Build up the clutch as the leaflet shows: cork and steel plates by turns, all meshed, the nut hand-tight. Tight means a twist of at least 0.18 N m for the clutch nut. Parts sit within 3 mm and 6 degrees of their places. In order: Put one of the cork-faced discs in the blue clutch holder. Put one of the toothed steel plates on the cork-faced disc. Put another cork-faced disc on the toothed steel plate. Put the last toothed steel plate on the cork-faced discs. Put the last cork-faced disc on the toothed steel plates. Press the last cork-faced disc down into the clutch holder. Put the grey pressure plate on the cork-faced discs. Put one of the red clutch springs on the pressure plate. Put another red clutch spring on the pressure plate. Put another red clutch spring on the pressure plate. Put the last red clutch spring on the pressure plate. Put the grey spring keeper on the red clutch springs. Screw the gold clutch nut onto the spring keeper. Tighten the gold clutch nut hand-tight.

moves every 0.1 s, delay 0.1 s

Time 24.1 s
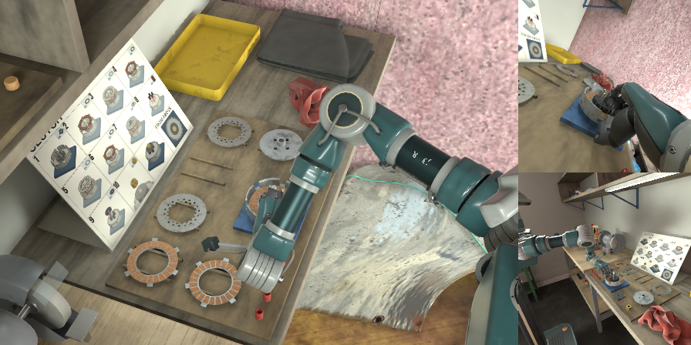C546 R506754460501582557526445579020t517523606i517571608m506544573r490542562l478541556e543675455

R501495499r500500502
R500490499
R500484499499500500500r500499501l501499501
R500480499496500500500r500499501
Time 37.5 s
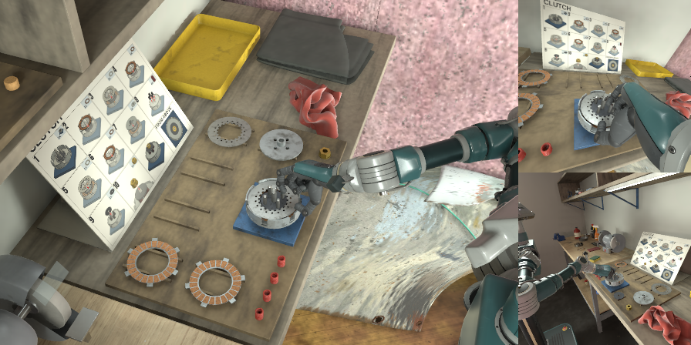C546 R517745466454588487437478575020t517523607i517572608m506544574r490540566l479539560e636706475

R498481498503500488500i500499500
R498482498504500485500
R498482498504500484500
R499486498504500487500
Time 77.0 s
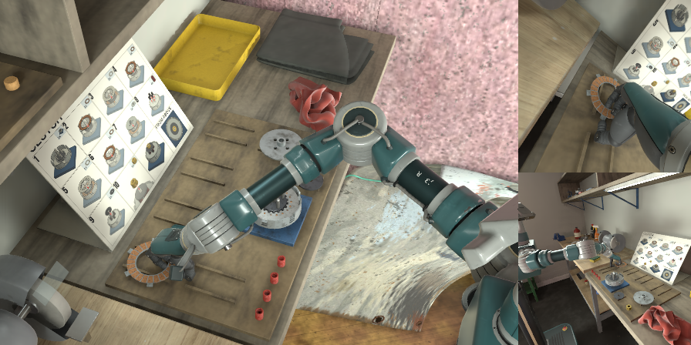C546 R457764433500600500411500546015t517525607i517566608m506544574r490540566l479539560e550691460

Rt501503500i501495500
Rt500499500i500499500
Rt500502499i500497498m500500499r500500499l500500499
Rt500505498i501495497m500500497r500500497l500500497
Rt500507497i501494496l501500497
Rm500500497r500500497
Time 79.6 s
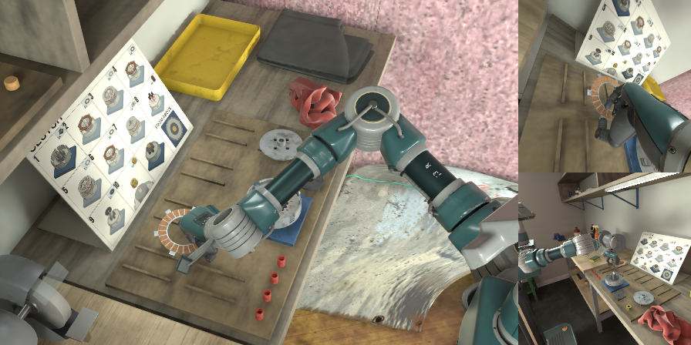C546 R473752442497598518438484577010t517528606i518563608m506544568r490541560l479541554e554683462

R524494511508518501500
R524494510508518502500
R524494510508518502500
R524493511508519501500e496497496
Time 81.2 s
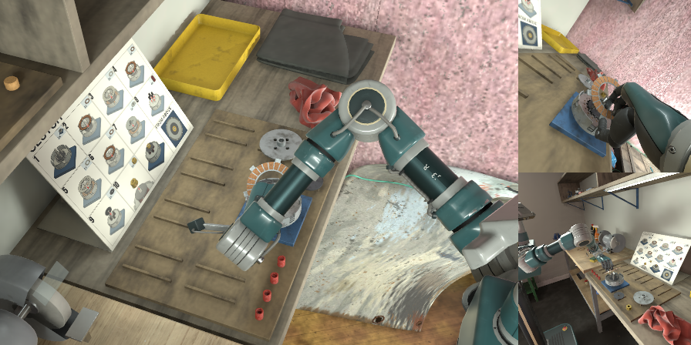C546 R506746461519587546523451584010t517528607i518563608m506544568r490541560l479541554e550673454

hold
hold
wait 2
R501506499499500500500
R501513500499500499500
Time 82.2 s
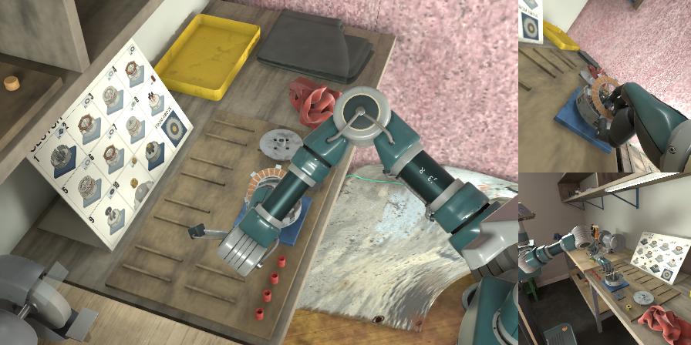C546 R507751461521587545523451584010t517528607i518563608m506544568r490541560l479541554e548676454

hold
hold
Rt500501500i501497499
Rt500500499i500499500
Rt500499500i500501500
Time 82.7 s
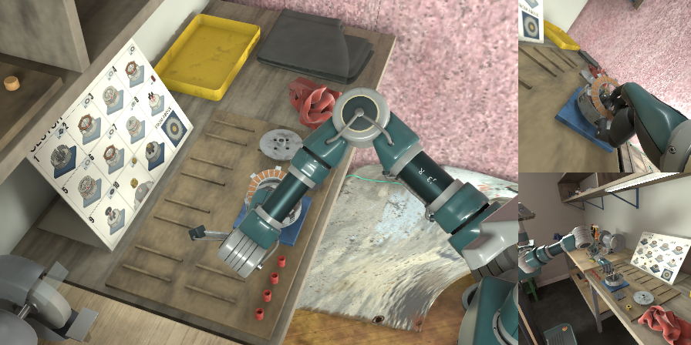C546 R507752461520587545523451584010t517528607i518564608m506544568r490541560l479541554e548676454

Rt500498500i500502500
Rt500497500i500503499
Rt500496501i500503500
Rt499495500i499506500m500500503r500500502l500500502
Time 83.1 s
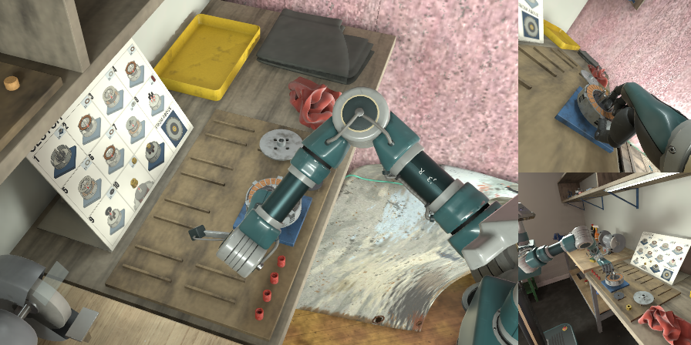C546 R507752461520587545523451584015t517525607i518567608m506544568r490541560l479541554e548676454

Ri499505500m500500504r500501503
R500500499m500500505r500500504
Rm500500504l500500502
Rr500500502
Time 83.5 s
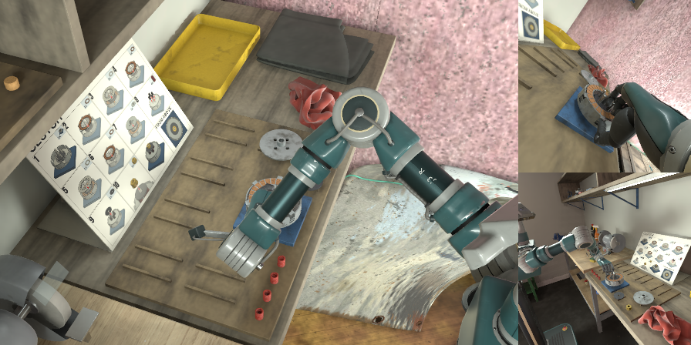C546 R507752461520587545523451584021t516522607i517571608m506544572r490541563l478541556e548676454

R501498499r500500502l500500502
hold
R501497499
R501493498l501499501
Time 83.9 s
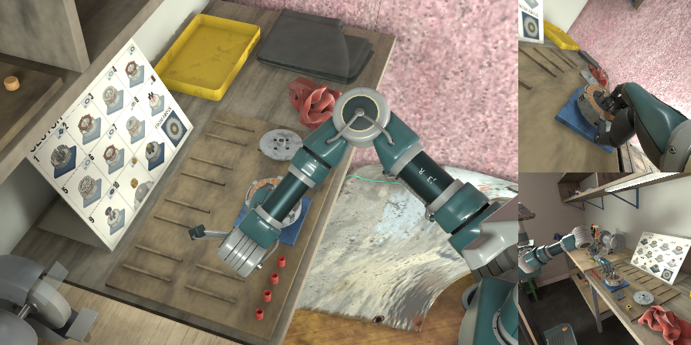C546 R507752461520587545523451584021t516522607i517571608m506544574r490541565l478540558e548676454

R501487498
R501483499498500501500
R501481500496500502500l500499501
R501481500492500504500
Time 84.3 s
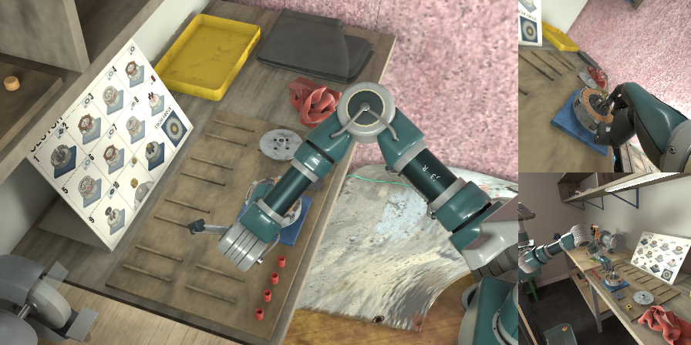C546 R507747461520588544523452585021t516522607i517571608m506544574r490541566l479540559e550674454

R501481500488500505500
R501482501486500506500
R502482501485501507500
R502486500488501506500
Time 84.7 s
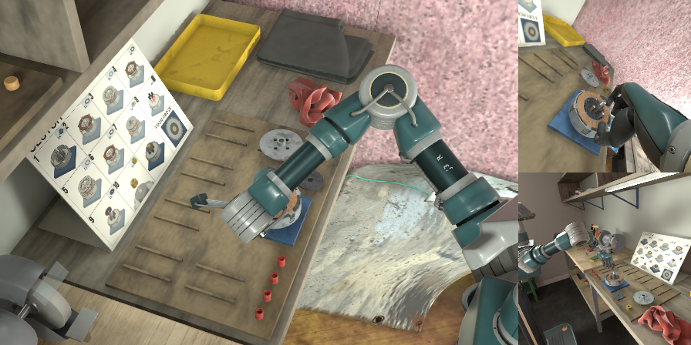C546 R507740461513595529526468591021t516522607i517571608m506544574r490541566l478539560e558669459

R501492500494500503500
hold
hold
hold
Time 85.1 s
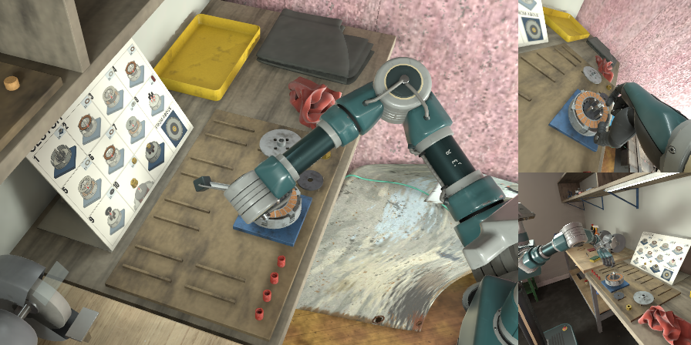C546 R507737461510597521527477594021t516522607i517571608m506544574r490541566l478539560e564668463

hold
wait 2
R498500507t499495500i499506499
R495501517500500501500t499489506i498511506
R492502528t499486513i498516515
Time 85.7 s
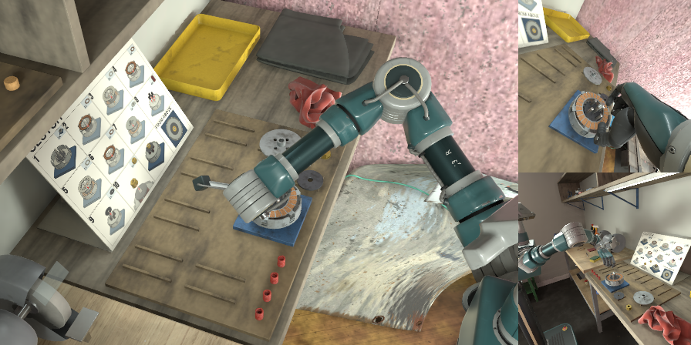C546 R506737463510597521527477593025t516519607i516574608m506544574r490541566l478539560e564668463

R490503533500500502500t499489513i499511513
R490506533501500502500
R492510527t499499503
R496513515501499502500i500500501
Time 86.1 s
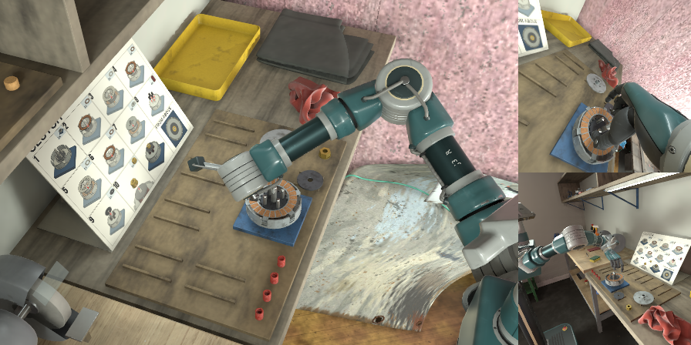C546 R502740476508597521528478593044t515506620i515588622m506544574r490541566l478539560e566671465

R499515504t500499500
R501513498
R500510498t501498500
R500506499
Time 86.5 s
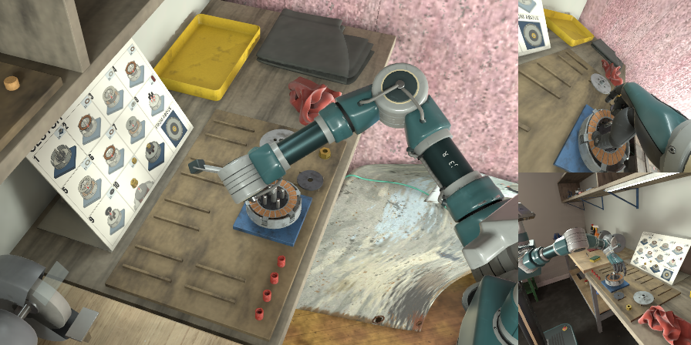C546 R501745479506597522528478593045t515506621i515588623m506544574r490541566l478539560e565674466

R501505499t498500501
R502504498
R503504498
R505504498t498498501
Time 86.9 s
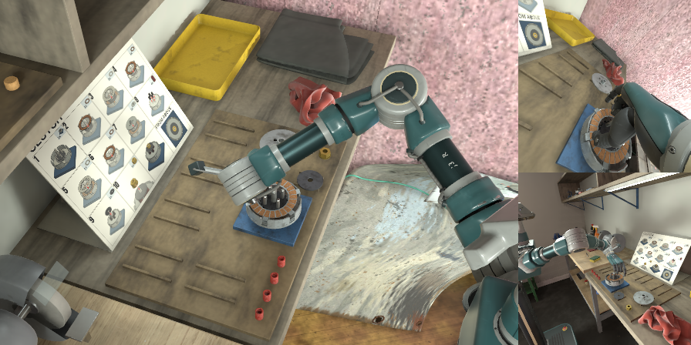C546 R501746479505598521528478594043t514507621i515588623m506544574r490541566l478539560e565675466

R505504497t497497500
R506504497
R506504497t497496500
R506504497t496496500
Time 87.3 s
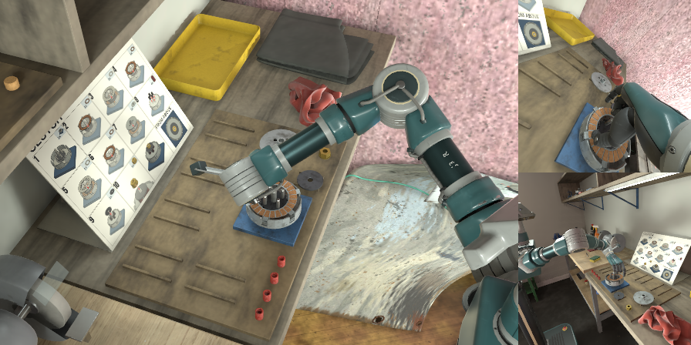C546 R502746478505598521528478594043t516507621i515588623m506544574r490541566l478539560e566675467

R505503497
R504497497499500499500t495497499e501496499
R505490496498500499500t494498499
R509479491496500501500t498499499
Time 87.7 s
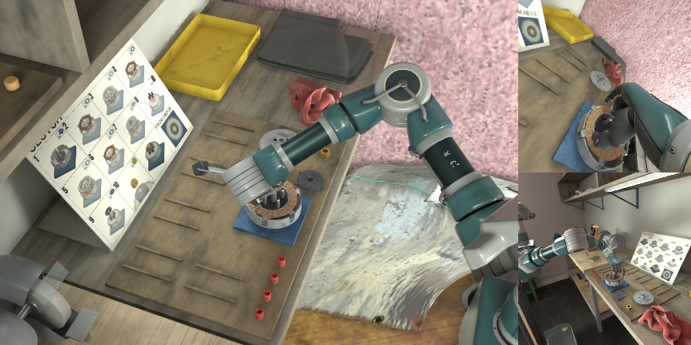C546 R503745478506598519528480594046t512505621i515588623m506544574r490541566l478539560e567674467

R514472486495500502500t502500501
R516474484494500502500t504500501
R515481485495500501500
R509490489
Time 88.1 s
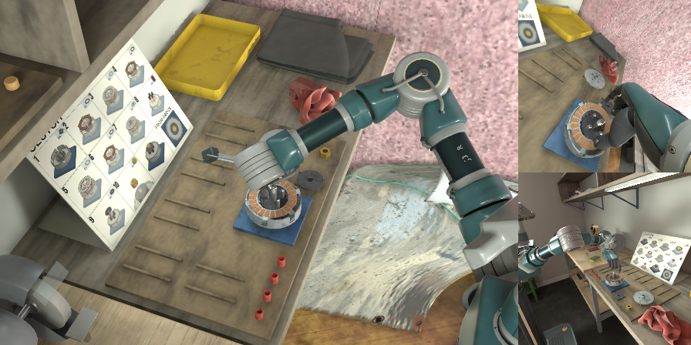C546 R508736472503599512528487595046t514505622i515588623m506544574r490541566l478539560e574670468

R504496495499500500500
hold
hold
hold
hold
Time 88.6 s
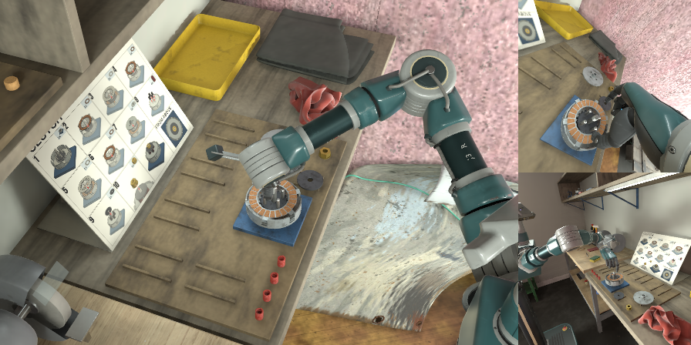C546 R510735471503599511528489595046t515505622i515588623m506544574r490541566l478539560e576669469

hold
R494504506502500499500
R488509514504500499500
R481515522506500498500
R480516525507500498500
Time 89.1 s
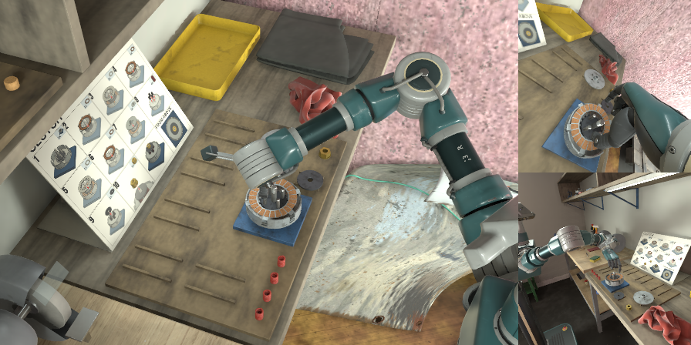C546 R506737475504599514528485595046t515505622i515588623m506544574r490541566l478539560e574670468

R484517519506500499500
R491515510505500500500
R497513503
R500510500
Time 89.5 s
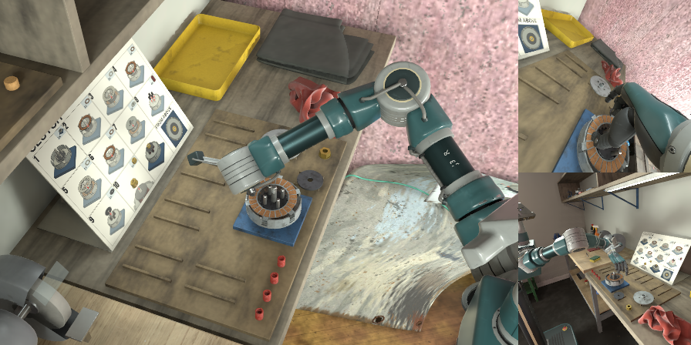C546 R500744482506598521528478593046t515505622i515588623m506544574r490541566l478539560e567673467

R501507499
R501506499t501500500
R502505499
R504505499500500499500
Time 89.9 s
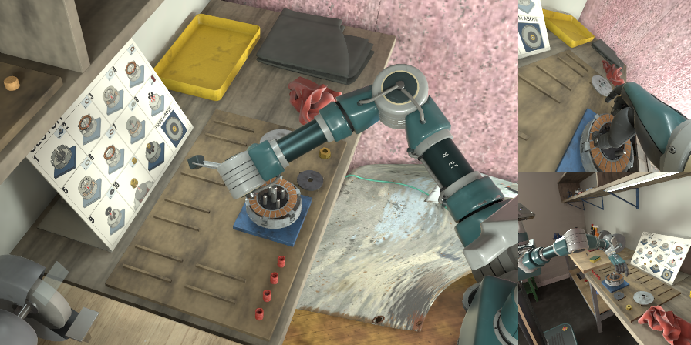C546 R500746482506598521528478593045t514506621i515588623m506544574r490541566l478539560e566675467

R505505500
R505505500
R506505500t499498500
R506505500
